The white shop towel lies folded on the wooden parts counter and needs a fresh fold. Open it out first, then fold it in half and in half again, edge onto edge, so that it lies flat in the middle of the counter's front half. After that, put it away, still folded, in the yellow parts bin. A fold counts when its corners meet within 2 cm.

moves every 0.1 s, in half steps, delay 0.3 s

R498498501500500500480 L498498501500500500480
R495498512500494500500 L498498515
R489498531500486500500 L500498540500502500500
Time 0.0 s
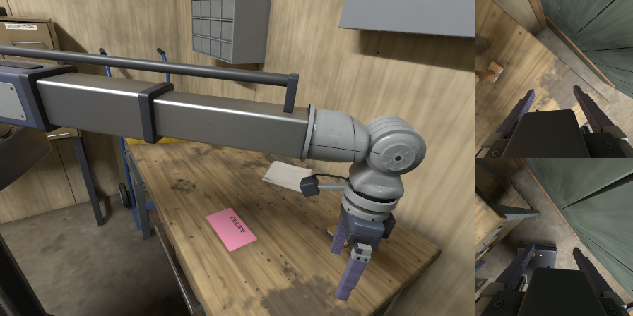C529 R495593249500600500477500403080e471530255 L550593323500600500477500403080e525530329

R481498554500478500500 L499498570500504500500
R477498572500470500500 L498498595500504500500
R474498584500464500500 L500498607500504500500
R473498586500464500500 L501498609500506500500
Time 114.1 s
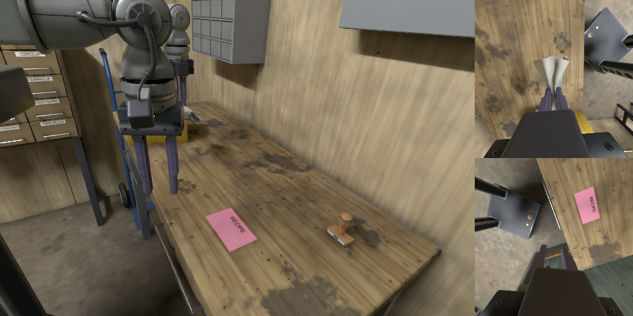C529 R473563336500600500600500509030e450500326 L460563438500600499415500447009e440500423

L458498561500460500500
L448498575503450501500
L442498581503446501500
L442498581501446502500
L444498583501444502500
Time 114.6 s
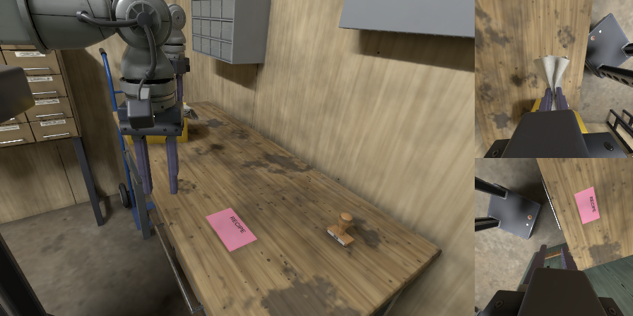C529 R473563336500600500600500509030e449500326 L455563446501600499425500434009e436500429

L444498583503444501500
L444498581503446501500
L442498581500446500500
L444498581500446500500
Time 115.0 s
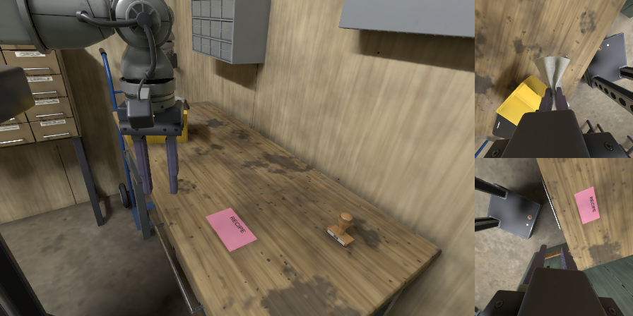C529 R473563336500600500600500509030e450500326 L443563464500600499457499410009e428500444

L445498580503446501500
L454498567503454501500
L465498549501466502500
L481496525500482500500
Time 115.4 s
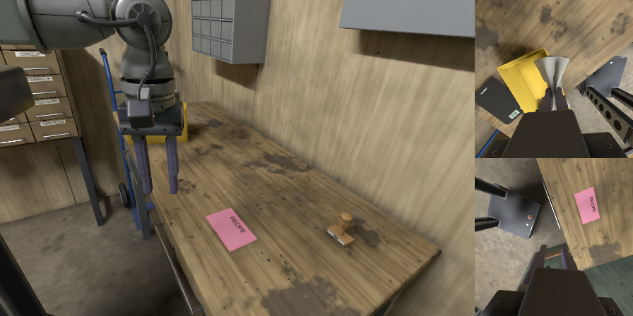C529 R472563336500600500600500509030e450500326 L431563482501600499495499400009e419500460

hold
L499496498503498501500
hold
L501498497500498500500
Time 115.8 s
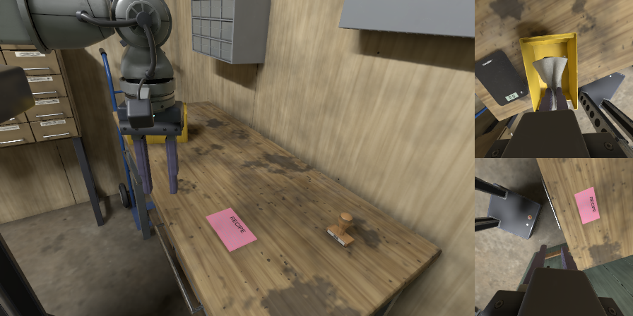C529 R472563336500600500600500509030e449500326 L423563493500600500520500402008e413500470

hold
hold
L499496496
hold
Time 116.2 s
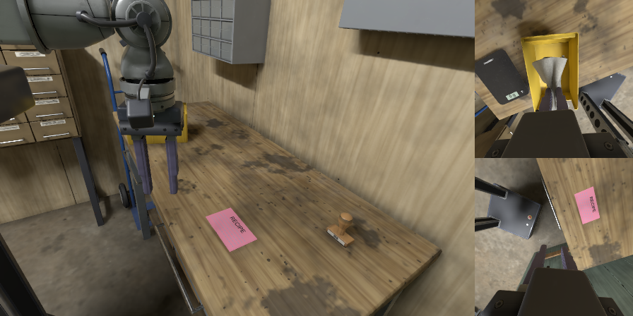C529 R472563336500600500600500509030e449500326 L423563493500600500521501402008e413500470

hold
hold
R499500496 L499500498
R499508496e500510500 L499506498e500510500
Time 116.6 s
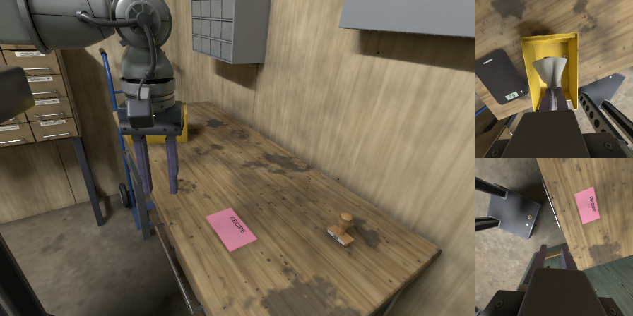C529 R472563336500600500600500509030e449500326 L423563493500600500521500402008e413500470

R501520497e500522500 L501518497e500522500
R501534497e500534500 L501532497e500534500
R499544498e500542500 L501542497e500542500
R499554498e500546500 L499552498e500546500
R499558498e500546500 L499556498e500546500
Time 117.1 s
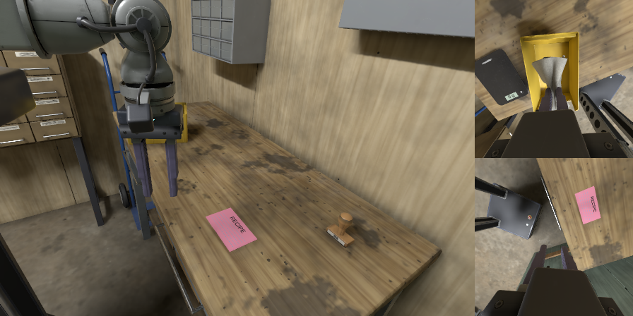C529 R472565336500600500600500509030e449503326 L423565493500600500521500402008e413503470

R501556497e500544500 L499554498e500544500
R501556497e500544500 L499554496e500544500
R499556496e500544500 L501554496e500544500
R499558496e500544500 L501556497e500544500
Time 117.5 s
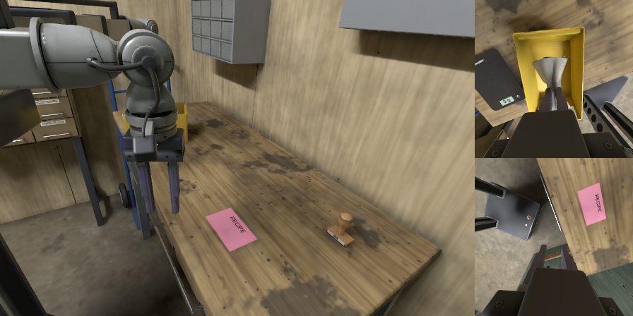C529 R472575336500600500600500509030e449512326 L423575493500600500521500402008e413512470

R499556498e500544500 L499554498e501544502
R501558497e500544500 L499556498e500544500
R501556497e500544500 L499554498e500544500
R501556497e500544500 L501554497e500544500
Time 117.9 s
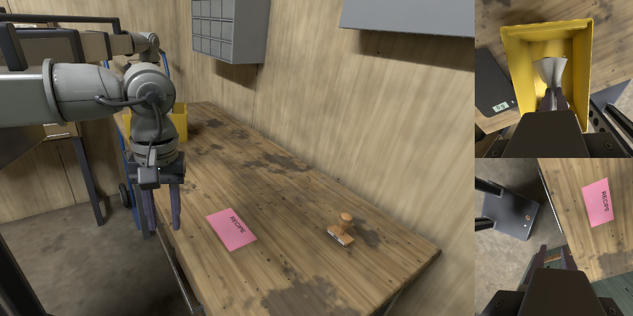C529 R472585336500600500600500509030e449522326 L423585493500600500521500402008e413522470

R499556498e500544500 L501554497e500544500
R499556498e500544500 L499556498e500544500
R499556498e500544500 L499554498e500544500
R499552498e500544500 L499550498e500544500
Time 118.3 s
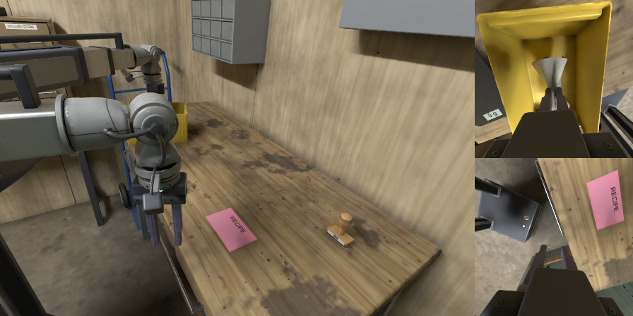C529 R473595336500600500600500509030e450532326 L423595493500600500521500402008e413532470

R499540498e500542500 L501540497e500542500
R499526498e500526500 L499524498e500526500
hold
hold
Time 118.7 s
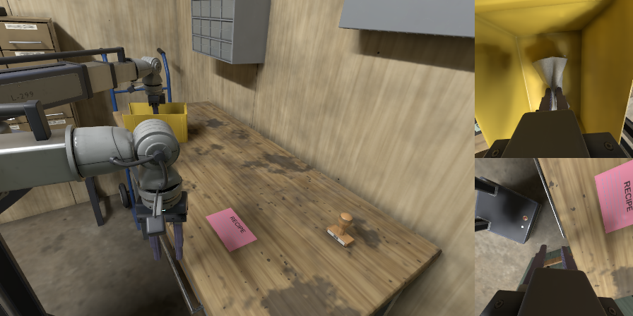C529 R472605336500600500600500509030e449542326 L423605493500600500521500402008e413542470

hold
hold
R501500497 L501498497
R501502497 L501500497
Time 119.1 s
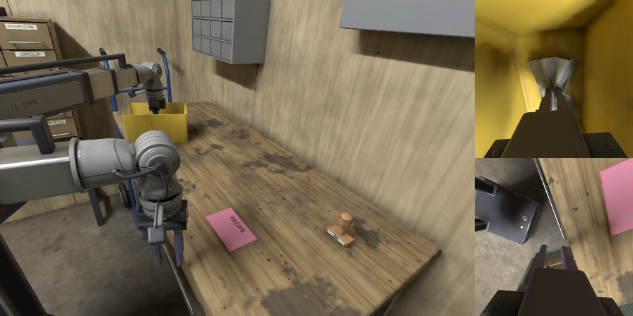C529 R472608336500600500600500509030e449546326 L423608493500600500521500402009e413546470

R501504497 L499504498
R499506498 L499506498
R499508498 L499506498
R499506498 L501506497
R499506498 L501504497
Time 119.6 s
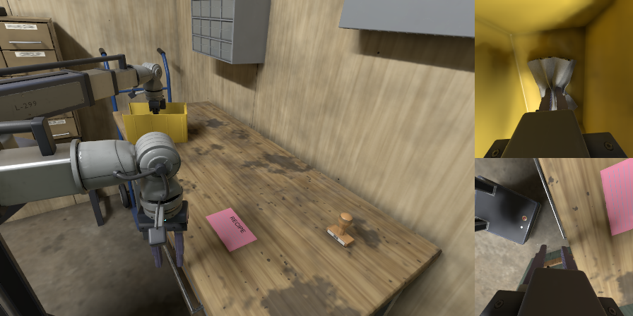C529 R473609336500600500600500509030e450546326 L423609493500600500521500402009e413546470

R499496498 L499496498
hold
R502496499
hold
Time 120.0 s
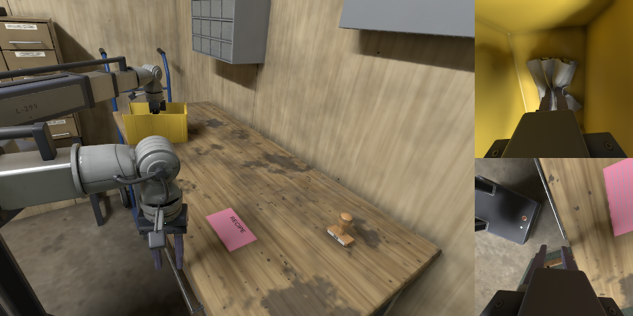C529 R472611336500600500600500509030e449548326 L423611493500600500521500402009e413548470

hold
L501496497500500500540
L501498497500500500540
L499498498500500500540
L499498498500500500540
L499498498500500500540
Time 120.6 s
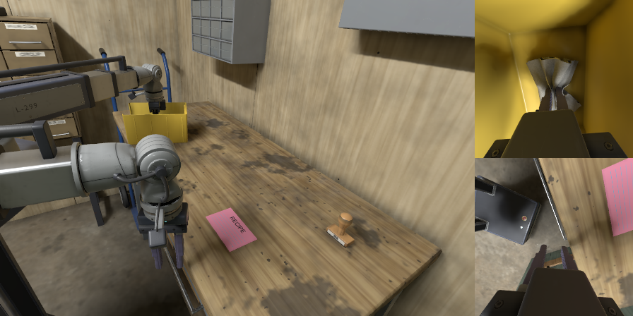C529 R472610336500600500600500509030e449547326 L423610493500600500521500402009e413547470

L501496497500500500540
L499496498500500500540
L499496498500500500532
hold
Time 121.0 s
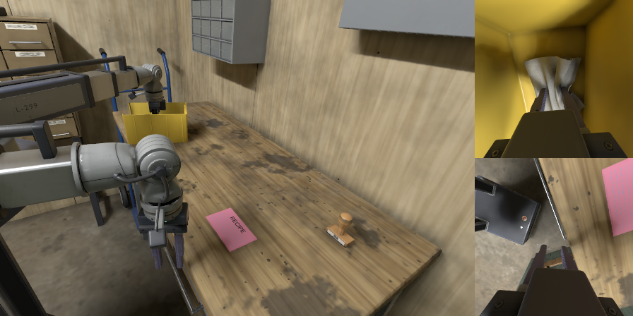C529 R472610336500600500600500509030e449547326 L423610493500600500521500402035e413547470

hold
hold
hold
hold
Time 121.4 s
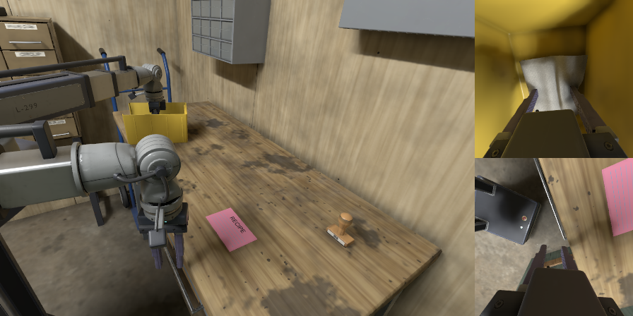C529 R472610336500600500600500509030e449547326 L423610493500600500521500402071e413547470

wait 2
R499494498 L501492497
R499484498e500484500 L501482497e501484497
R499470498e500472500 L499468498e499472498
R501458497e500462500 L499456498e499462498
R501448497e500456500 L499446498e499456498
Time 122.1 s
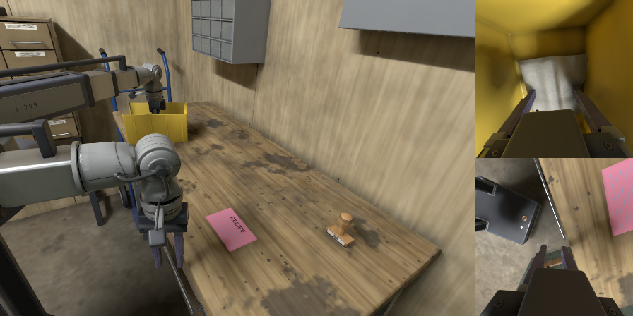C529 R472609336500600500600500509030e449547326 L423610493500600500521500402076e413547470

R499438498e500454500 L501438497e499454498
R499438498e500454500 L499438498e499454498
R499440498e500456500 L499440498e499456498
R501440497e500456500 L499438498e499456498
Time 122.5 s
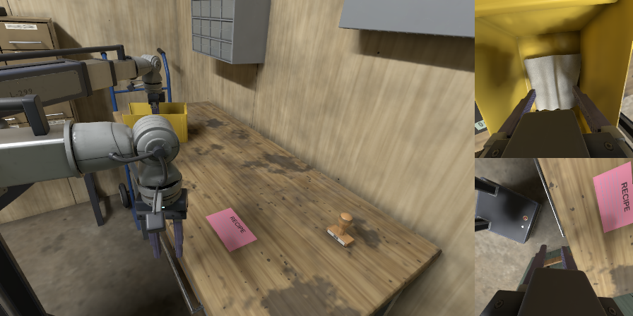C529 R473601336500600500600500509030e450539326 L423601493500600500521500402076e413539470

R501440497e500456500 L501440497e499456498
R499440498e500456500 L501438497e499456498
R499440498e500456500 L499438498e499456498
R499440498e500456500 L499438498e499456498
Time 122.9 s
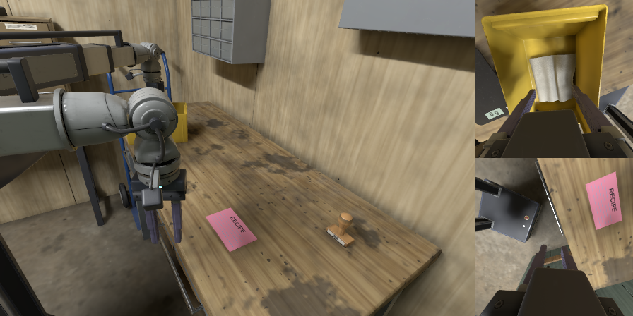C529 R472591336500600500600500509030e449529326 L423591493500600500521500402076e413529470

R501442496e500456500 L499440498e499456498
R501440496e500456500 L501440497e499456498
R499442498e500456500 L501440497e499456498
R499448498e500454500 L499446498e499454498
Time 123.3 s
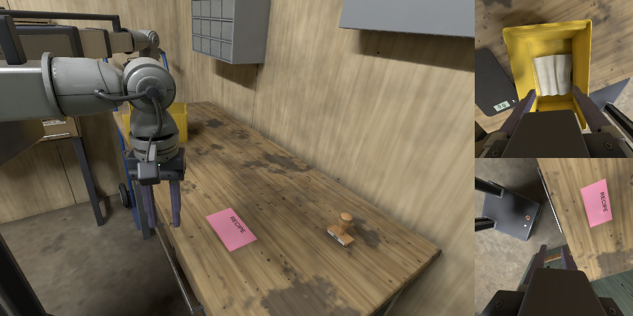C529 R472581336500600500600500509030e449519326 L423581493500600500521500402076e413519470

R499460498e500460500 L499458498e499460498
R501476497e500478500 L499474496e499478498
hold
hold
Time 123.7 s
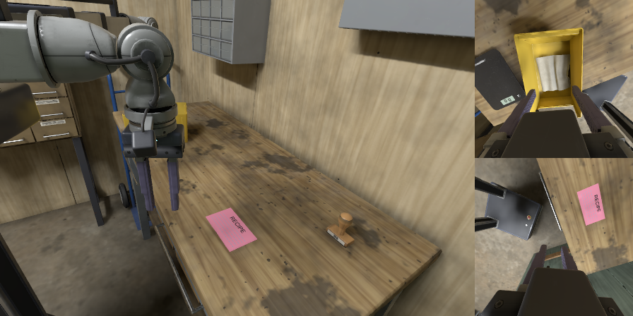C529 R472571336500600500600500509030e449509326 L423571493500600500521500402076e413509470

hold
hold
hold
hold
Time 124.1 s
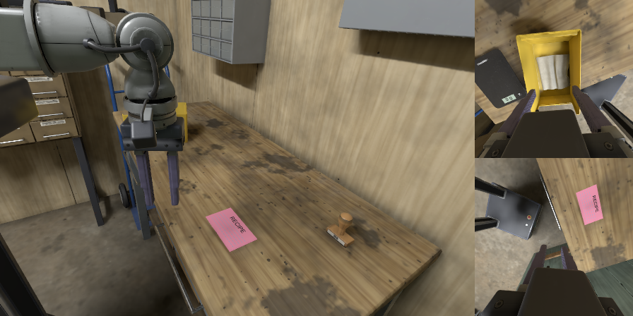C529 R473569336500600500600500509030e450507326 L423569493500600500521500402076e413507470

hold
hold
hold
hold
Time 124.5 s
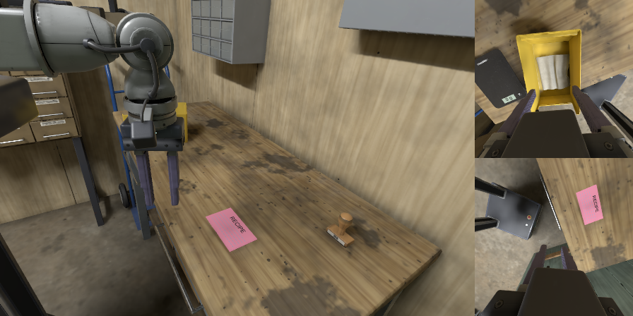C529 R473569336500600500600500509030e450507326 L423569493500600500521500402076e413507470

hold
hold
hold
hold
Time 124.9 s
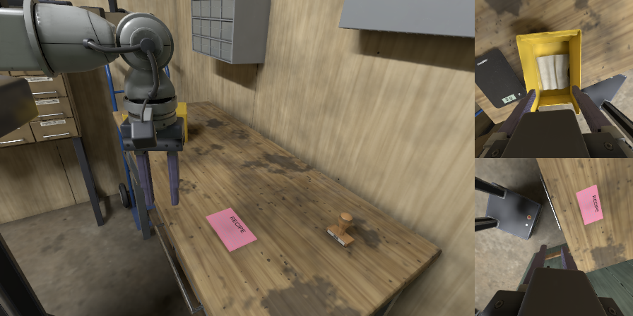C529 R473569336500600500600500509030e450507326 L423569493500600500521500402076e413507470

done
